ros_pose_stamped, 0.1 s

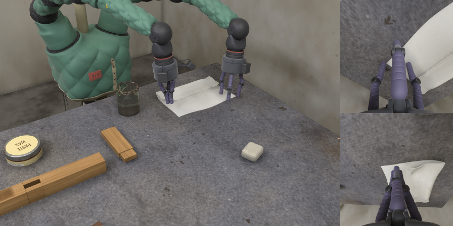R 705 25 42, 13 5 -99, -94 -32 -14, 2. L 761 256 16, 13 -17 -98, -30 -95 12, 61. Camera 1626 -569 749, -69 45 -57, 54 84 0
right_pose: {position: {x: 0.7050, y: 0.0252, z: 0.0419}, orientation: {x: -0.811, y: 0.580, z: -0.039, w: 0.061}}
right_gripper: {position: 0.0020}
left_pose: {position: {x: 0.7614, y: 0.2561, z: 0.0160}, orientation: {x: 0.983, y: -0.146, z: 0.079, w: 0.073}}
left_gripper: {position: 0.0610}

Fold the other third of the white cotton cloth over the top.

right_pose: {position: {x: 0.7497, y: 0.0465, z: 0.0390}, orientation: {x: -0.806, y: 0.576, z: -0.077, w: 0.116}}
right_gripper: {position: 0.0422}
left_pose: {position: {x: 0.7611, y: 0.2561, z: 0.0119}, orientation: {x: 0.983, y: -0.147, z: 0.079, w: 0.074}}
left_gripper: {position: 0.0608}
